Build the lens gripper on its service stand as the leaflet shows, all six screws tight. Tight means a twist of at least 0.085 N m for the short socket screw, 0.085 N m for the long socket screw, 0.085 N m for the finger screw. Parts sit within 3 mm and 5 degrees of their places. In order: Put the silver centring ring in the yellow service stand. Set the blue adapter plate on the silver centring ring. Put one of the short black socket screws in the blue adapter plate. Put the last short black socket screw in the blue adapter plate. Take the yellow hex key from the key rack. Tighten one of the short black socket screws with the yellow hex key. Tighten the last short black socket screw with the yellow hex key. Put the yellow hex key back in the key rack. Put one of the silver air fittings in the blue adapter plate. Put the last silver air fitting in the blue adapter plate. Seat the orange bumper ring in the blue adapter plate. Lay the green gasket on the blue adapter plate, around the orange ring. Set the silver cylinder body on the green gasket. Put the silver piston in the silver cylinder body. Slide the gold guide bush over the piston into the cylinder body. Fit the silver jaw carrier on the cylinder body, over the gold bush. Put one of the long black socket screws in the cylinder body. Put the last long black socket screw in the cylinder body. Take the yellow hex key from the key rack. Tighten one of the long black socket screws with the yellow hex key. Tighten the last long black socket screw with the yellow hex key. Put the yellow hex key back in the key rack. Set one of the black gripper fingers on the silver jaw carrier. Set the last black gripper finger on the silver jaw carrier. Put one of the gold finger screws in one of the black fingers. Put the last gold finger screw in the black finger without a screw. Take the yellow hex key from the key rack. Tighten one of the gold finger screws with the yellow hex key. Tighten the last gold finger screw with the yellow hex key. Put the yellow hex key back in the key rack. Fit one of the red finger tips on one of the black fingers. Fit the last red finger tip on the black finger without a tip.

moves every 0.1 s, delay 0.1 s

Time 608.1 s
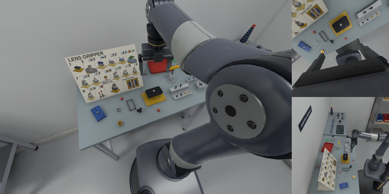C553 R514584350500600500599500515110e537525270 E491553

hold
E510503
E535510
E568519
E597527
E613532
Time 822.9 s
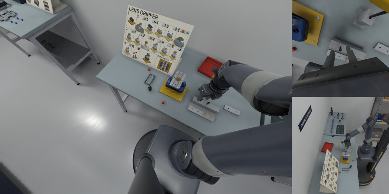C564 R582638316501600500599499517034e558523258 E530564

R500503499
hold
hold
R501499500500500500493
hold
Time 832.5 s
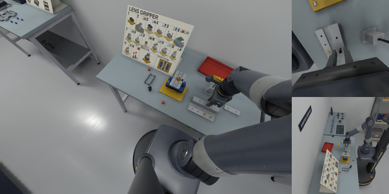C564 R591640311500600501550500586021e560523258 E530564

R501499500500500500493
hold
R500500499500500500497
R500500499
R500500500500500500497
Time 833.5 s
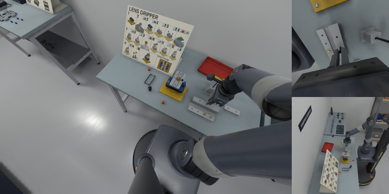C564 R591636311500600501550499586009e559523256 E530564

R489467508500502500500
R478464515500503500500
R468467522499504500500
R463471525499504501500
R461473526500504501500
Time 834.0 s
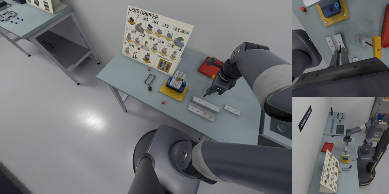C564 R580618318500600500554500584009e554522248 E530564

R461474527500504501500
R460475527500504501500
R460476527500504501500
R459478527500504501500
R460483527500504501500
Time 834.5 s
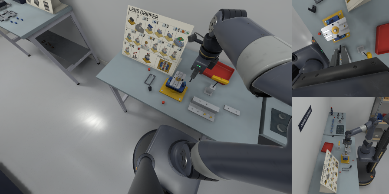C564 R558604333500600500561500580009e553522251 E530564

R464497524500504501500
R471511519500503501500
R484515510
R496512502
R501507499501500500500
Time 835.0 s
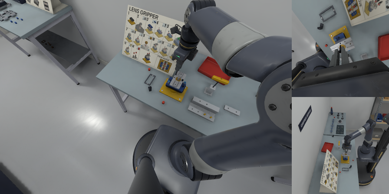C564 R544606342499600499564501577009e551524262 E530564

R501505499
hold
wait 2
R500500499
R500503499
R501505499
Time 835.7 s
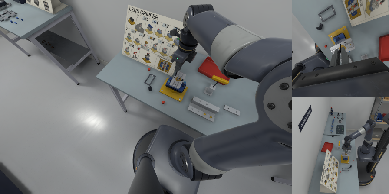C564 R543608342500600500564500577009e550524262 E530564

R501505499
R501505499
R500506499
R500506499
R501505499
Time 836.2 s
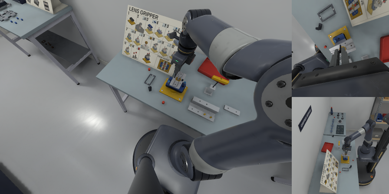C564 R543611342500600500564500577009e550524263 E530564

R501505499
R501505499
R500505499
R500505499
R501505499
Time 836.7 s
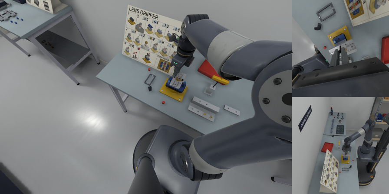C564 R543614342500600500564500576009e550524264 E530564

R501505499
R501505499
R500505499
R500505499
R501505500
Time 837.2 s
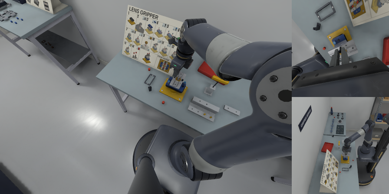C564 R543617342500600500564500576009e550524265 E530564

R501505500
R501505499
R500505499
R500505499
R500505499
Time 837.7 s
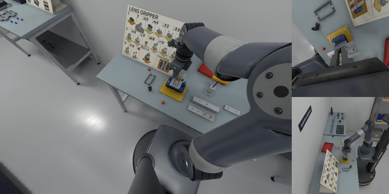C564 R543620342500600500564500576009e550525267 E530564

R501504499
R501502499
hold
R500500499
hold
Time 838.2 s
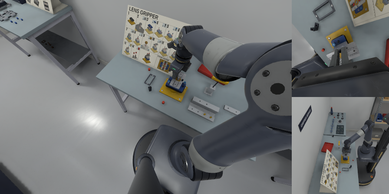C564 R543622342500600500564500576009e550525268 E530564

R500500499500500500508
R500499499
hold
hold
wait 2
R501490499500500500515
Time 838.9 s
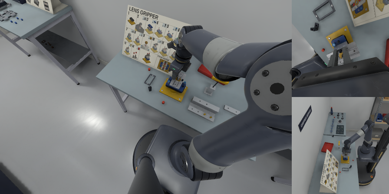C564 R543622342500600500564500576017e550525268 E530564

R504480499
R517476498500499500500
R533477496500497500500
R544482495500496500500
R549489494500496500500
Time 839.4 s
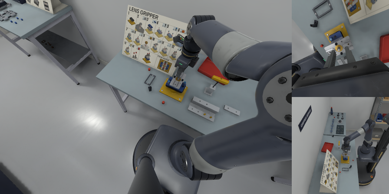C564 R551613341500600500563500578032e552524263 E530564

R551493495500496500500
R551495494500496499500
R551496494500496499500
R551496494500496499500
R551498495500496499500
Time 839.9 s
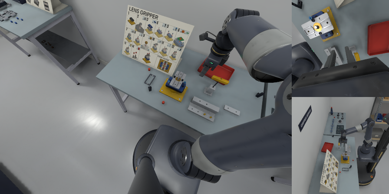C564 R578609339499600500557500582032e557524262 E530564

R550501495500496499500
R544508495500496499500
R536513495500497500500
R521513497
R507510499
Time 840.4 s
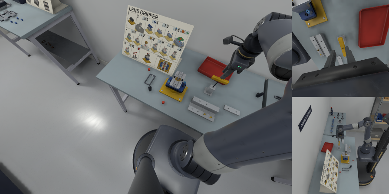C564 R602611336499600500551500586032e564526266 E530564

R500505499500500499500
hold
hold
hold
hold
R500512501
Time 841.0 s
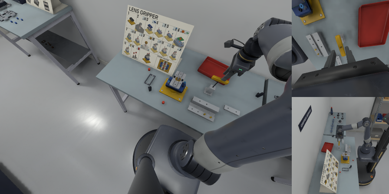C564 R604614336500600500550500586032e565526267 E530564

R499525502499500500500
R499535501498500500500
R500538499
R500532499499500500500
R500522499
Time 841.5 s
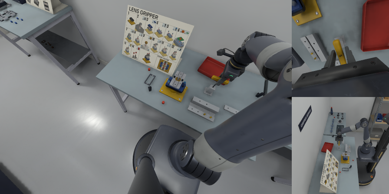C564 R604628337500600498550501586032e568528273 E530564

R500510499
hold
R500499499
hold
R500499499500500500468
hold
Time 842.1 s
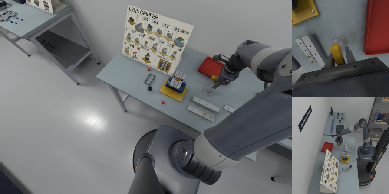C564 R604634337500600498550502586032e570530276 E530564

hold
hold
R500498500
R500490500
R500479500
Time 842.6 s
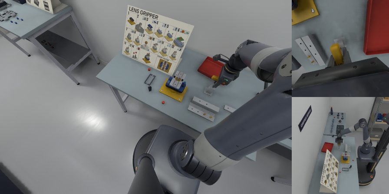C564 R604634337500600498550502586017e570530276 E530564

R500469500
R498463500501497500500
R488461500501483500500
R477463500500469501500
R467468499500461500500
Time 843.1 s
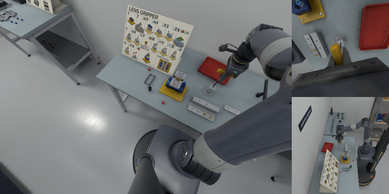C564 R602617337500600499541501591017e565526269 E530564

R461473500500458500500
R459475499500457501500
R459477499500457501500
R458477499500456501500
R457478499500456501500
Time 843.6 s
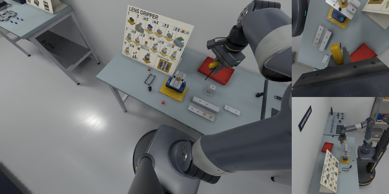C564 R581602337501600499464501593017e557523259 E530564

R457478500500457501500
R457481499500458501500
R460490499500463501500
R468500499500470502500
R481507499500482501500
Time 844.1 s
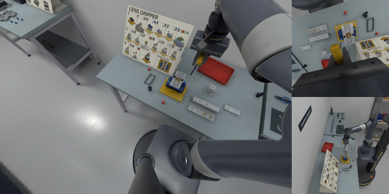C564 R558592336501600500409501540017e553522253 E530564

R494509499
R500507499
R501504500
hold
hold
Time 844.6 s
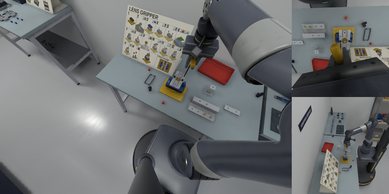C564 R553596336500600500403500525017e552522254 E530564

R501500499
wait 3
R501507499500499501500
R501515499499498501500
R501515500499501500500
R501509499500504500500
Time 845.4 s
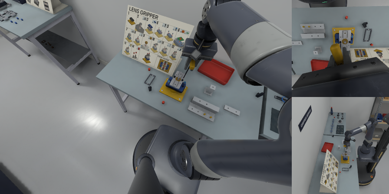C564 R553600336500600500403500524017e552522255 E530564

R500505498501506500500
R500503498501508500500
R500502500500515500500
R501501500499524501500
R501501500499537501500
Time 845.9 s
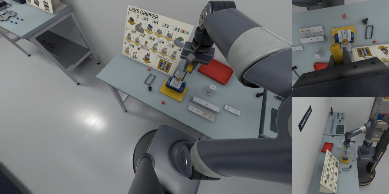C564 R553603336500600500408500539017e552523255 E530564

R500500499500549500500
R499500499500555499500
R500500499500556500500
R501500499500556501500
R501500499500556501500
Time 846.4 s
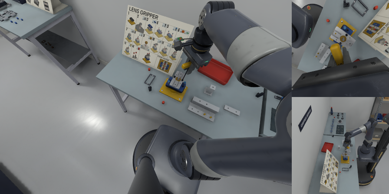C564 R553603336500600500473500596017e552523255 E530564

R500500500499556500500
R500500500499556500500
R500500499500556500500
R500500499500556500500
R501500499500556501500
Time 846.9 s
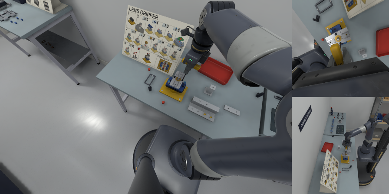C564 R553603336500600500571500571017e552523255 E530564

R501500499500555501500
R500500499500556500500
R501499500499556500500
R501499500499557501500
R500499499500557500500
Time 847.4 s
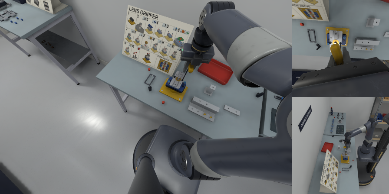C564 R553603337500600500596500473017e552523256 E530564

R501499499500556500500
R501499499500555500500
R500499499500556500500
R501500499500556500500
R500500499500555500500
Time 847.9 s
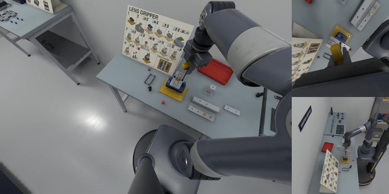C564 R553603337500600500523500403017e552523256 E530564

R500500499500556500500
R500499499500556500500
R501499499500552501500
R500499499500533500500
R500499499500512500500
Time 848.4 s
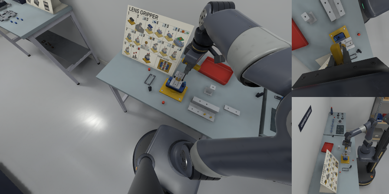C564 R553603336499600500428500430017e552523255 E530564

hold
hold
R500497499500492500500
R500495499500482500500
R500495499500465500500
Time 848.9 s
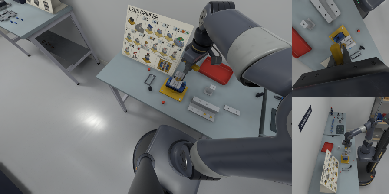C564 R553603336500600500424500435017e552523255 E530564

R502498500500450501500
R502499500500444501500
R501500500500442500500
R500500500500442500500
R500500499500441500500
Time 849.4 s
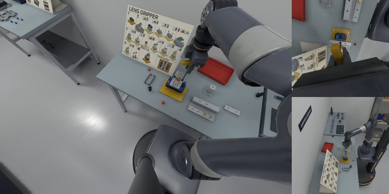C564 R553602337499600500502500400017e552523255 E530564

R500499499500442500500
R500499499501442500500
R500500500500442500500
R501500499500442500500
R500499499500441500500
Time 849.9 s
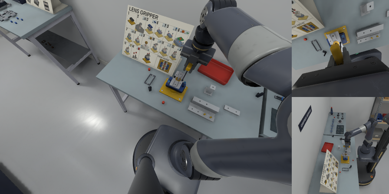C564 R553602337500600500590500457017e552523255 E530564

R500499499500441500500
R500500500500442500500
R501500500500442501500
R502499499500442501500
R501499498501442500500
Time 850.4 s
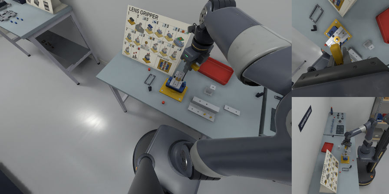C564 R553602337499600500579501561017e552523256 E530564

R500499499501442500500
R500500499500441500500
R501500499500441500500
R501499499501442500500
R501499499501442500500
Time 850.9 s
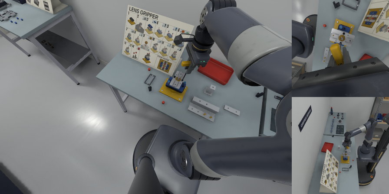C564 R553602336499600499481501598017e552523256 E530564

R500500499500442500500
R500500500500442500500
R501500500500446500500
R501501499500469500500
R500503499500494500500
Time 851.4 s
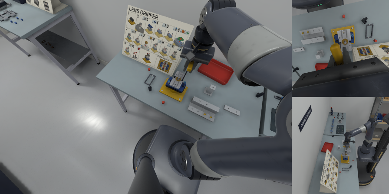C564 R553602336500600499405500530017e552523256 E530564

R500502500500512500500
R501501499500524501500
R501500499500538501500
R500500499500550500500
R499500499500556499500
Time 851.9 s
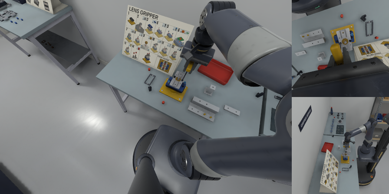C564 R553603336499600500416499555017e552523256 E530564

R500500499500557500500
R501500499500557501500
R501500500499557501500
R500500500499557500500
R500500499500557500500
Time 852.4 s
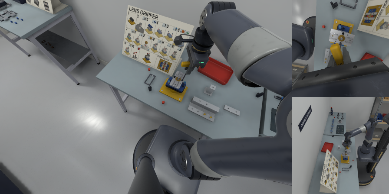C564 R553603337499600500508500600017e552523256 E530564

R500500499500557500500
R500500499500557500500
R500500500499557500500
R501500499500558501500
R501500499500557501500
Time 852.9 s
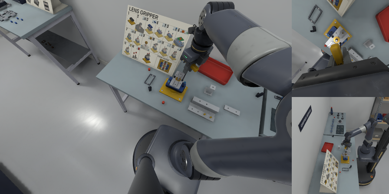C564 R553603337500600500592500539017e552523256 E530564

R500500499500557500500
R501500500499556500500
R500500499500557500500
R501500499500557500500
R501500499500557500500
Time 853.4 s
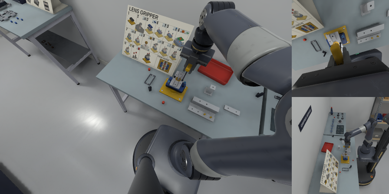C564 R553603337500600500578500438017e552523256 E530564

R501499499500557501500
R500499499500557500500
R500499499500557500500
R500499499500557500500
R500499499500557500500
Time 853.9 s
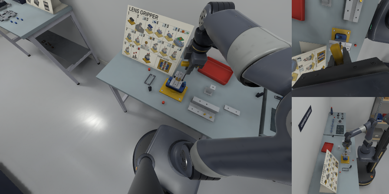C564 R553604336500600500482500402017e552523256 E530564

R500499499500553500500
R500499499500533500500
hold
R501499499500502501500
hold
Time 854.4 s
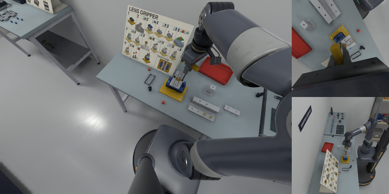C564 R553604336500600500421500438017e552523255 E530564

hold
R501497499500492500500
R501495499500481500500
R501495499500465500500
R500498500500450500500
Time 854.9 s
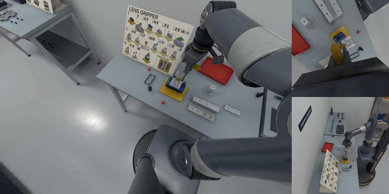C564 R553603336499600500430499429017e552523255 E530564

R500499500500443500500
R500500500500442500500
R500500500500442500500
R500500500500441500500
R500499499500442500500
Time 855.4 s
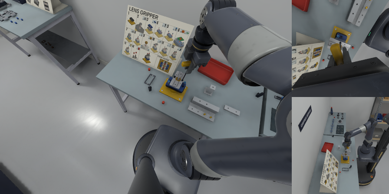C564 R553602337500600500525500403017e552523256 E530564

R501499499500443501500
R501499499500442501500
R501500499501442500500
R501500499501441500500
R500499499500441500500
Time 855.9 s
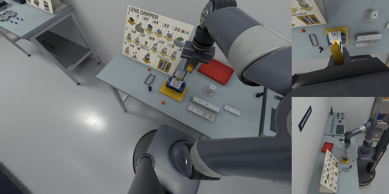C564 R553602336499600500597501478017e552523255 E530564

R500499499500441500500
R500500500500442500500
R501500500500442500500
R501500499500442500500
R500499498501442500500
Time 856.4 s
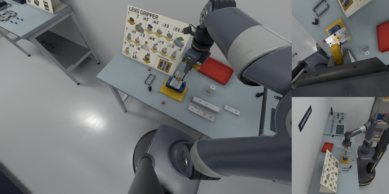C564 R553602337499600499564501577017e552523256 E530564

R500499498501442500500
R501499499500442500500
R501500500500442500500
R500500500500442500500
R500500499500442500500
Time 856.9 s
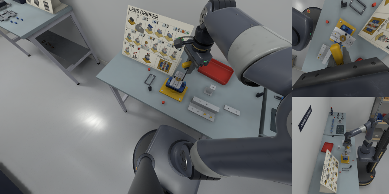C564 R553602336500600500460500592017e552523255 E530564

R501500499500442500500
R502500499500446501500
R501501500500469501500
R500503499501495500500
R500502498501513500500
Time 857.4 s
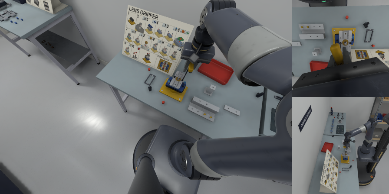C564 R553603336499600499403500523017e552523256 E530564

R500500499500524500500
R500500500499538500500
R500500499499550500500
R501500499500556501500
R501500499500557501500
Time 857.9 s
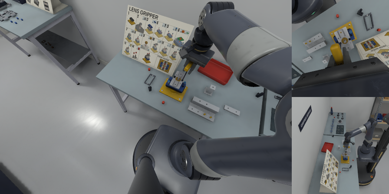C564 R553604336500600500430500571017e552523256 E530564

R500500499499557500500
R500500499499557500500
R500500499499557500500
R500500500499557500500
R500500500499557500500
